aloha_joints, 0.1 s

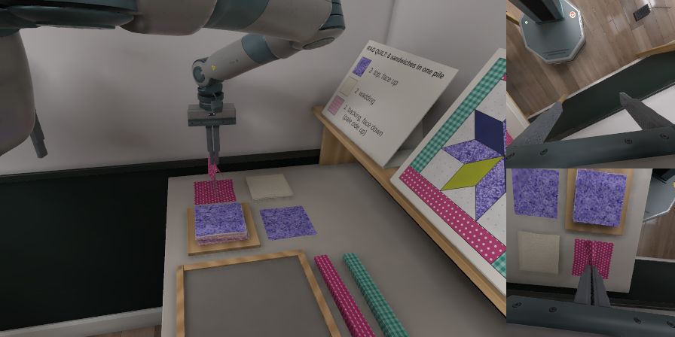R joints 80 33 -111 90 -100 63 -135, 616 -197 116, 0 0 -100, -29 96 0, 2. L joints 26 43 -34 128 56 -115 55, 443 277 193, 0 0 -100, 0 100 0, 128. Torso joints 856. Base. Camera -222 -438 598, 85 13 -51, 15 -99 1
[0.447, 0.745, -0.591, 2.234, 0.970, -2.006, 0.955, 1.00, 1.388, 0.568, -1.937, 1.568, -1.746, 1.108, -2.364, 0.02, 0.856, 0.000, 0.000, 0.000]

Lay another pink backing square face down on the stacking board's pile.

[0.447, 0.745, -0.591, 2.235, 0.970, -2.006, 0.956, 1.00, 1.422, 0.633, -1.942, 1.687, -1.764, 1.130, -2.315, 0.02, 0.856, 0.000, 0.000, 0.000]
